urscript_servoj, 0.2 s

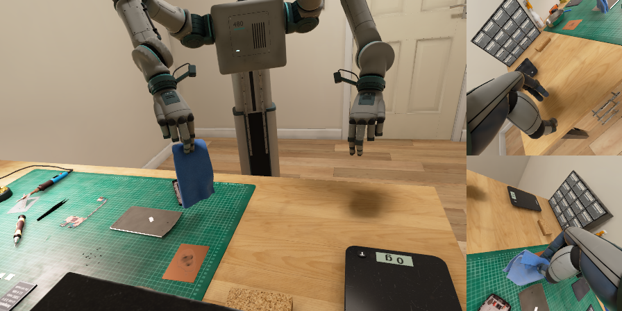R joints 130 32 25 86 -39 -25 3, 656 -205 197, 0 1 -100, 92 39 0, 3, tips 12 40 122, 18 58 121, 6 57 123, -8 28 64, -17 31 56. L joints 130 3 -8 94 -107 29 65, 611 211 120, -1 1 -100, -87 49 1, 44, tips 15 -18 122, 24 -77 123, 7 -77 123, -9 -31 78, -18 -33 70. Torso joints 801. Camera 1307 -82 479, -90 -3 -44, 3 99 -13
servoj([2.2661, 0.5648, 0.4374, 1.5033, -0.6744, -0.4436, 0.0556]) # right
rq_move(248) # right
set_thumb([0.012, 0.040, 0.122]) # right
set_index([0.018, 0.058, 0.121]) # right
set_middle([0.006, 0.057, 0.123]) # right
set_ring([-0.008, 0.028, 0.064]) # right
set_little([-0.017, 0.031, 0.056]) # right
servoj([2.2679, 0.0453, -0.1401, 1.6367, -1.8684, 0.4974, 1.1351]) # left
rq_move(134) # left
set_thumb([0.015, -0.018, 0.122]) # left
set_index([0.024, -0.077, 0.123]) # left
set_middle([0.007, -0.077, 0.123]) # left
set_ring([-0.009, -0.031, 0.078]) # left
set_little([-0.018, -0.033, 0.070]) # left
set_torso([0.801])

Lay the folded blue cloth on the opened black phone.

servoj([2.3001, 0.5538, 0.3550, 1.5221, -0.6914, -0.3880, 0.1082]) # right
rq_move(255) # right
set_thumb([0.021, 0.078, 0.098]) # right
set_index([0.020, 0.038, 0.114]) # right
set_middle([0.004, 0.037, 0.111]) # right
set_ring([-0.008, 0.028, 0.063]) # right
set_little([-0.017, 0.031, 0.058]) # right
rq_move(133) # left
set_ring([-0.009, -0.031, 0.077]) # left
set_little([-0.018, -0.032, 0.070]) # left
